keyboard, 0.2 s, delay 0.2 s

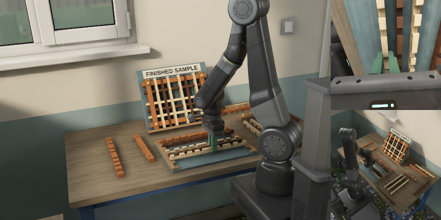R 153 645 1207, 0 100 0, -30 0 96, 11. Base. Camera 1481, -2 36 93, 100 6 0

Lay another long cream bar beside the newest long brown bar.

> f3 s1 x11
